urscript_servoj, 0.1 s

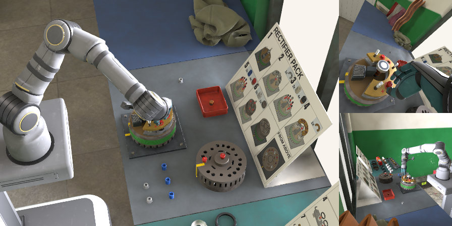R joints 143 -45 101 105 81 89 -107, 466 -51 119, -9 8 -99, 68 74 0, 17, tips 12 24 104, 20 55 105, 5 54 105. Torso joints 495. Base. Camera 315 -1001 1279, 12 64 -76, 98 -21 -2
servoj([2.4989, -0.7874, 1.7569, 1.8271, 1.4173, 1.5494, -1.8748])
rq_move(200)
set_thumb([0.012, 0.024, 0.104])
set_index([0.020, 0.055, 0.105])
set_middle([0.005, 0.054, 0.105])
set_torso([0.495])
set_base([0.000, 0.000, 0.0000])

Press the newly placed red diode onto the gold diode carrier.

servoj([2.5046, -0.7834, 1.7574, 1.8208, 1.4133, 1.5591, -1.8674])
rq_move(198)
set_thumb([0.013, 0.024, 0.104])
